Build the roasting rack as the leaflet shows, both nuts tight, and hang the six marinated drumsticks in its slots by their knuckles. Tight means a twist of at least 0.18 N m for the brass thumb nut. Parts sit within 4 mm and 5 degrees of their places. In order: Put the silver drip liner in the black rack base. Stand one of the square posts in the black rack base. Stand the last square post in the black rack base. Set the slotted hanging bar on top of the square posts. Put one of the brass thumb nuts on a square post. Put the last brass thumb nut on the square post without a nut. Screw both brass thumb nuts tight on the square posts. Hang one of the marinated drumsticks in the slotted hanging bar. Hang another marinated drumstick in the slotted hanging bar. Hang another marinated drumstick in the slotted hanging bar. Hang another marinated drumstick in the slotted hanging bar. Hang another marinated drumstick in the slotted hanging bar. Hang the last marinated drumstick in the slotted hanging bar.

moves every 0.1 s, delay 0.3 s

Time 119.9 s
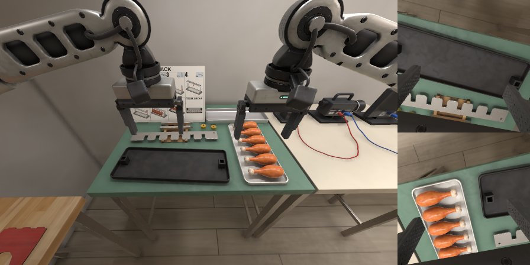C541 R538557310500600500400500498110e603524287 L473557314500600500400500498110e407519291 E499540

hold
R500497500 L500497500
R500490500e500491500 L500490500e500491500
R500482500e500482500 L500482500e500482500
R500477500e500478500 L500477500e500478500
R500477500e500478500 L500477500e500478500
R500480500e500479500 L500480500e500479500
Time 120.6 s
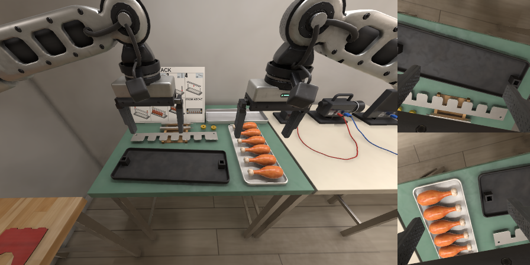C541 R538556310500600500400500498110e603525287 L473556314500600500400500498110e407520291 E499540

R500486500e501483500 L500486500e499483500
hold
hold
R500500500 L500500500
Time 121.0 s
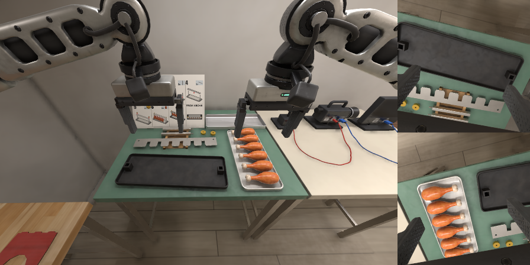C541 R538557310500600500400500498110e603525287 L473557314500600500400500498110e407519291 E499540

hold
hold
B501500501
B510500506
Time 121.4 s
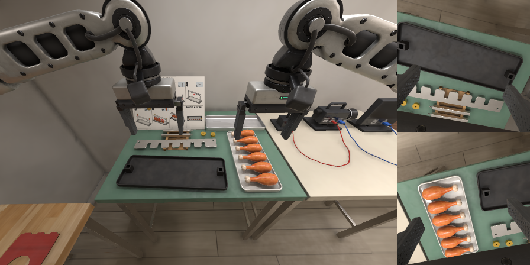C541 R538557310500600500400500498110e603525287 L473557314500600500400500498110e407519291 E499540

B524500514
B539501523
B550501529
R499501502 L499501502 B555502532
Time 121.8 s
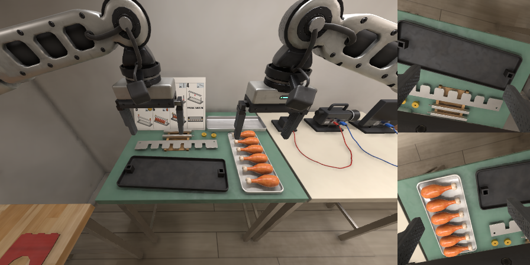C541 R538557310500600501400500498110e603525288 L473557315500600501400500498110e407519292 E499540

B553502532
B546501528
B534500521
B519500512
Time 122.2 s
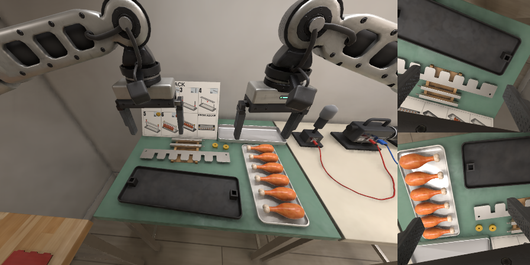C541 R538558310500600500400500498110e603524287 L473557314500600500400500498110e407519291 E499540

hold
hold
hold
hold
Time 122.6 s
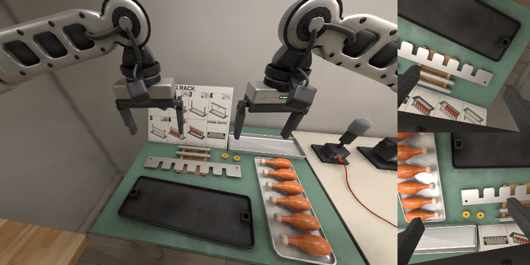C541 R538558310500600500400500498110e603524287 L473557314500600500400500498110e407519291 E499540

hold
hold
hold
E498504
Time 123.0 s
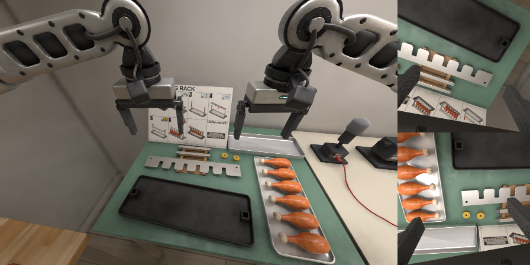C541 R538557310500600500400500498110e603525287 L473557314500600500400500498110e407519291 E499540

E492515
E486525
E487523
hold
hold
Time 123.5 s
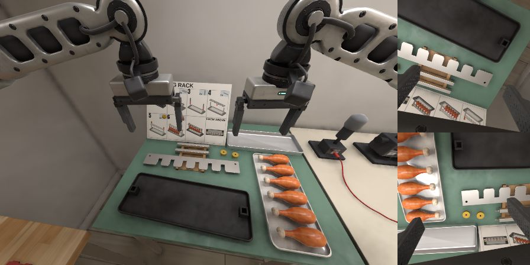C544 R536556312500600500400500496110e601523290 L471556314500600500400500495110e405518289 E498543

hold
hold
hold
hold
R514511516500517500460e509496492
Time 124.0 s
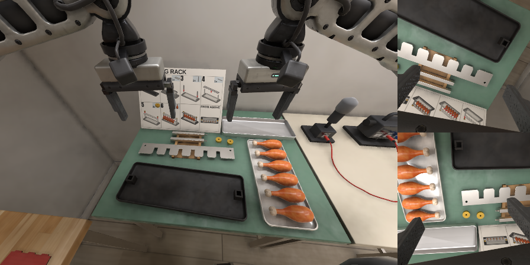C547 R534555313500600500400500493110e599522294 L468555314500600500400500493110e403517287 E496546

R528521533500535500460e516500487
R536526542500543500460e514507489
R538528544500545500460
R538528544501545500460
R538528543501546500482
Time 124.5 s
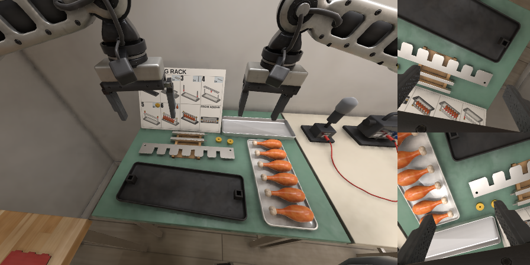C547 R543563325500600500406500535069e604523290 L468555314500600500400500493110e403517287 E496546

R537530543501546500500
R536532543500545500500
R532539538500542499500
R527545532501537499500
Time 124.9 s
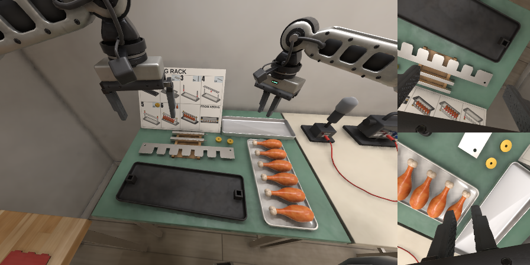C547 R562577347500600500458500591021e606528289 L468555314500600500400500493110e403517287 E496546

R517546520501526500500
R508542509501515500500
R502526503501507499500
hold
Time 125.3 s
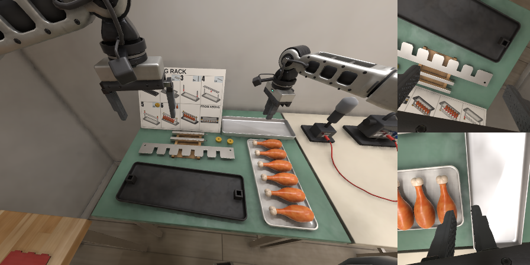C547 R572596358500600499505501600021e602535292 L468555314500600500400500493110e403516287 E496546

hold
hold
R500517500
R499533500500500501500
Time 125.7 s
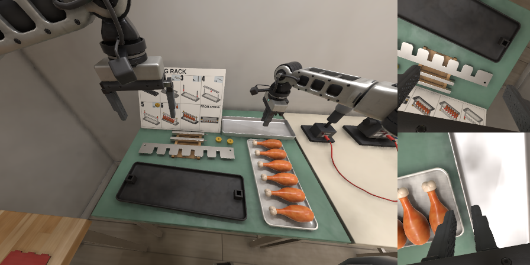C547 R572600359501600500509500600021e601538293 L468555314500600500400500493110e403517287 E496546

R499538500
R499534501
R499529500
R500523500
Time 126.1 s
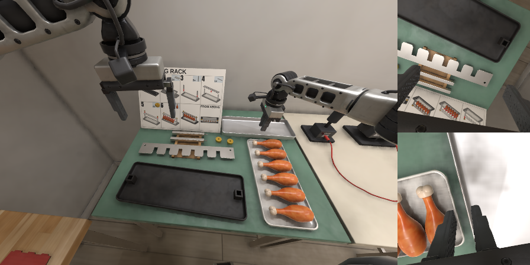C547 R572613359500600500509500600021e600543293 L468555314500600500400500493110e403517287 E496546

R500514500
hold
hold
R501500500500500500479
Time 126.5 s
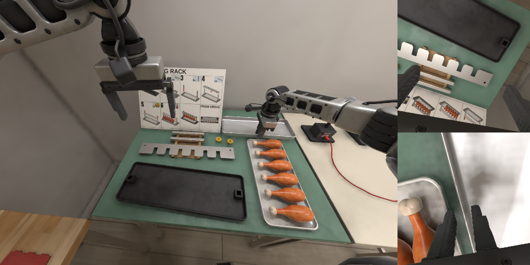C547 R572622359500600500509500600021e597547294 L468555314500600500400500493110e403517287 E496546

hold
hold
R500500500
hold
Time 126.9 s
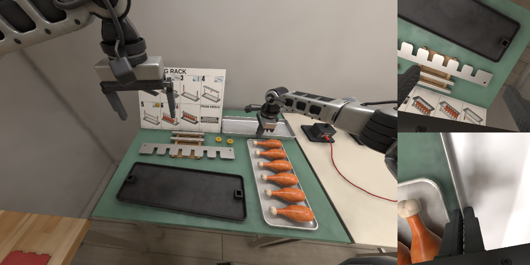C547 R572622359500600500509500600003e597547294 L468555314500600500400500493110e403517287 E496546

hold
R500487500
R500475500
R501468498
R502468493
R504471489
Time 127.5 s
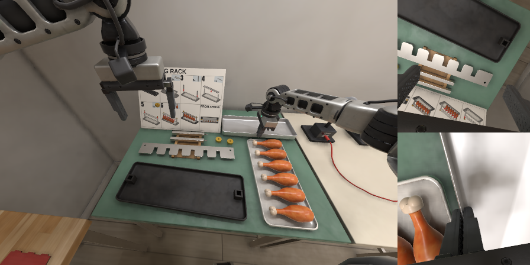C547 R572616359500600500509500600003e599545293 L468555314500600500400500493110e403517287 E496546

R505478486
R503488490
R501496497
hold
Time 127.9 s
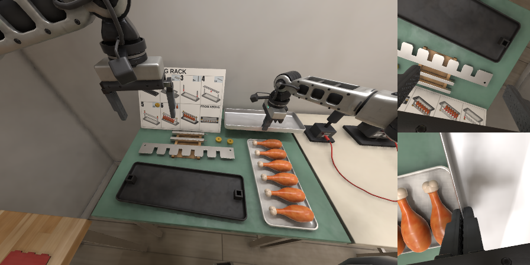C547 R574604354500600500509500600003e605540290 L468555314500600500400500493110e403517287 E496546

hold
R496496478
R493493455501501500500
R493491442
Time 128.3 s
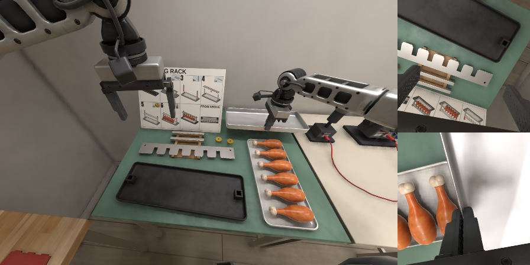C547 R574603352500600500509500600003e605540289 L468555314500600500400500493110e403517287 E496546

R490490439
R484491439
R478493441499501500500
R466496448
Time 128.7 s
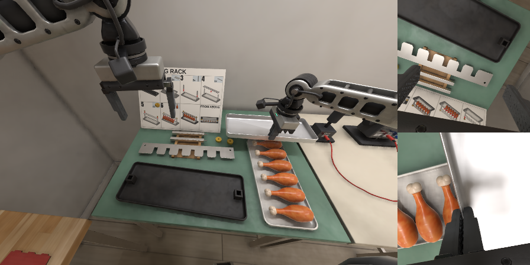C547 R570599327500600501510499600003e617538275 L468555314500600500400500493110e403517287 E496546

R454499457e494501512
R446502467e481503530
R441504474500501500500
R440505477
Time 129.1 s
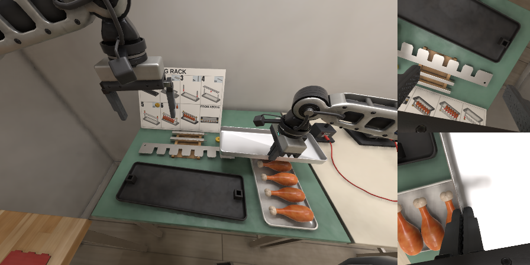C547 R556598308500600500511500599003e619538273 L468555314500600500400500493110e403517287 E496546

R440505478500501501500
R440505478
R440505478
R440505477
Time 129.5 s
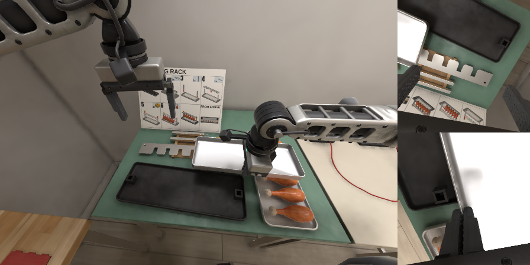C547 R527601296500600500513500599003e602543291 L468555314500600500400500493110e403517287 E496546

R440505478e434510523
R442507479500501501500
R446510481
R457515485
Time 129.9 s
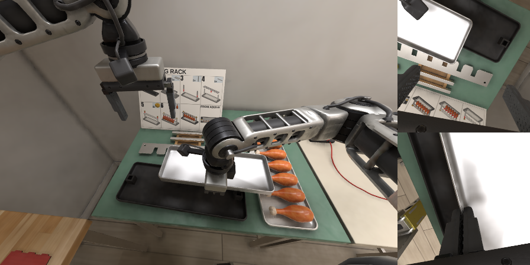C547 R504603287500600500513500599003e574549305 L468555314500600500400500493110e403517287 E496546

R469517490
R484511495
R495503499
R500500500
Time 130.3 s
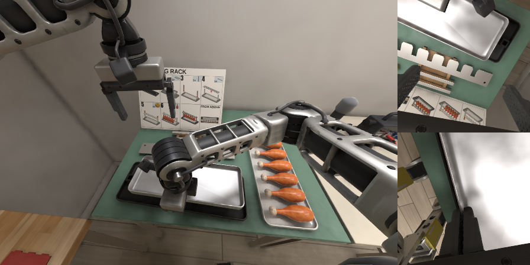C547 R484609280500600500514500599003e552554306 L468555314500600500400500493110e403517287 E496546

R501500500501500500500
hold
hold
R498510501
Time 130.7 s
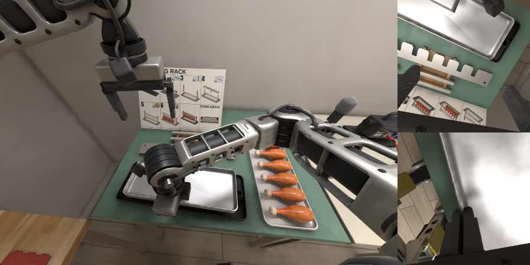C547 R483610280499600500514500599003e551555305 L468555314500600500400500493110e403517287 E496546

R497520502
R498523501
R499520500
R500512500
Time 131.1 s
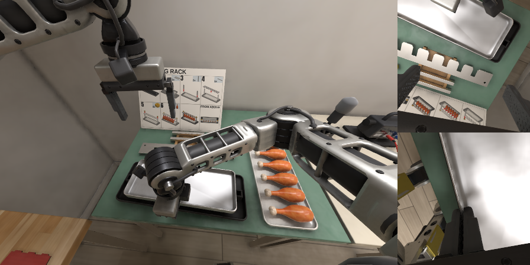C547 R482615280499600500514500599003e551557305 L468555314500600500400500493110e403517287 E496546

hold
hold
R500501500500500500516 L478504504
L456508508
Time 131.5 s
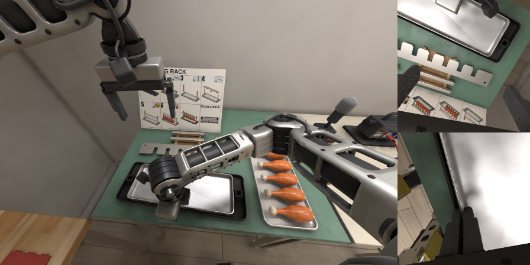C547 R482620280499600500514500599003e550559304 L468555314500600500400500493110e403517287 E496546

L445510509
R500498500 L444510510
R500484502500500501500 L444510510
R499469508500500502510 L444510510
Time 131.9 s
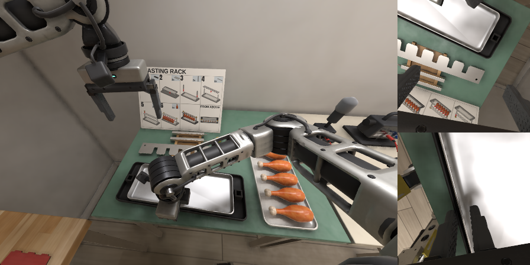C547 R482620280500600500514500599018e551559304 L453558316500600500400500493110e393521280 E496546

R498470528501499508500 L443510510e479505472
R498478549501498514500 L444510510
R498484561501498517500 L448509510
R497487564501498518500 L454509509
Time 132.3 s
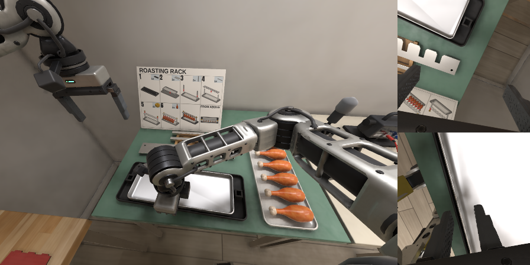C547 R482610286494600501513500599029e555554306 L428562321501600500400501493110e382525267 E496546

R496491564502499518500 L471505505
R497495564502499517500
R498500565502498516500 L500500500
R498505565502498515500
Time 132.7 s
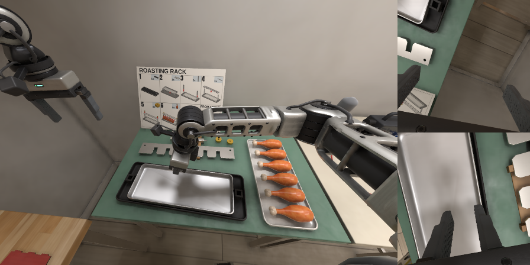C547 R480604313468595502510501599029e570553305 L409566324501600500400501493110e378527261 E496546

R498510564502499514500
R497512562502499513500
R497512557502499511500
R498511547502499509500
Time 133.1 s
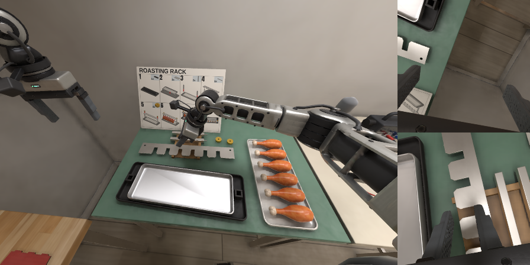C547 R479607345445584503507501600029e570557303 L408566324500600500400500493110e378527260 E496546

R498508526501500506500
R498503507
hold
hold
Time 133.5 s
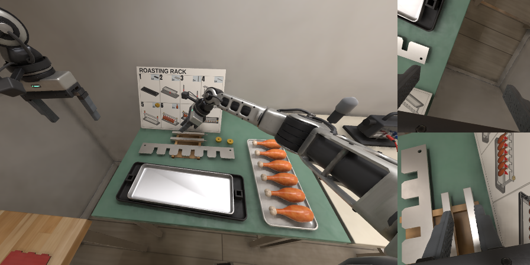C547 R479610362436577504506500600029e559560303 L408566324500600500400500493110e378527260 E496546

hold
hold
hold
R499500499
hold
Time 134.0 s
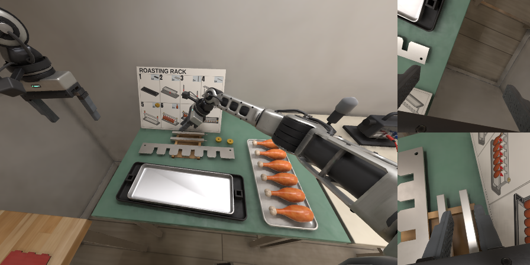C547 R479610362436576504506500600029e559560303 L408566324500600500400500493110e378527261 E496546

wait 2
R500514500
R500527501
R500530501
R499524501
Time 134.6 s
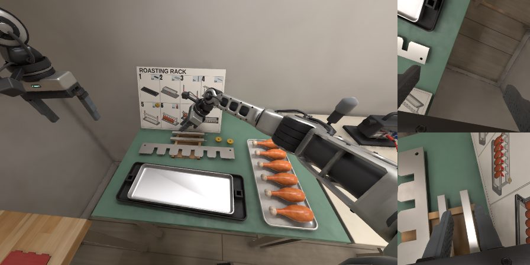C547 R478611362436576504506500600029e558561303 L408566324500600500400500493110e378527261 E496546

R500513500
R500504500
hold
hold
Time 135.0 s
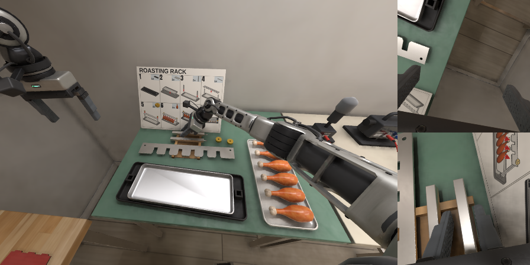C547 R478622362436576504506500600029e553565301 L408566324500600500400500493110e378527260 E496546

R500500500500500499472
hold
R500500500500500500500
hold
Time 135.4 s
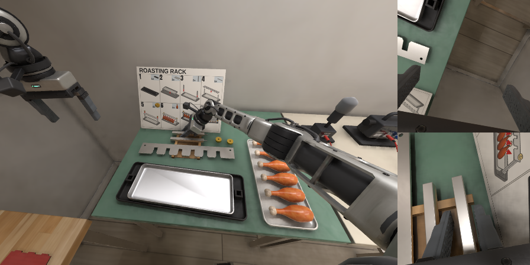C547 R478623362436577504506500600028e553564301 L408566324500600500400500493110e378527260 E496546

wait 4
R501499501
hold
hold
hold
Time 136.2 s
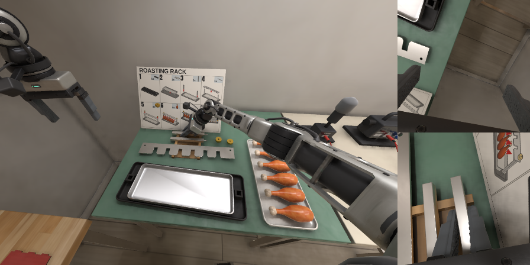C547 R478623362436577504506500600014e553564302 L408566324500600500400500493110e378527261 E496546

R499484498
R499468496
R500462495
R500466495
R500480497
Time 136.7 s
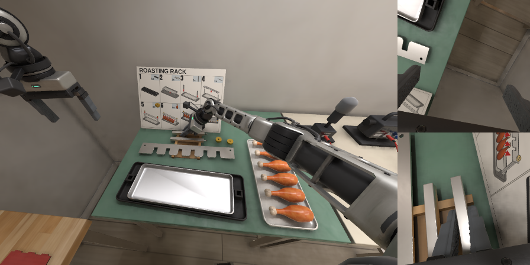C547 R478616361436577504507500600014e557562302 L408566324500600500400500493110e378527260 E496546

R500493499
hold
hold
R492495491511488500500
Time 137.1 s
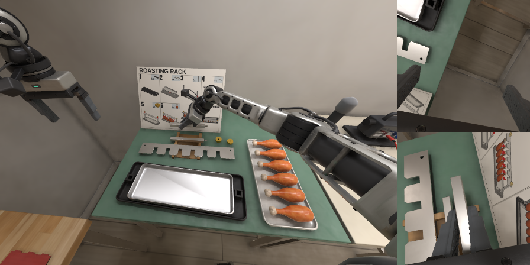C547 R478606360436577504507500600014e561559304 L408566324500600500400500493110e378527261 E496546

R485491481522475500500
R482489476527470500500
R481488475529468500500
R480488474530467500500
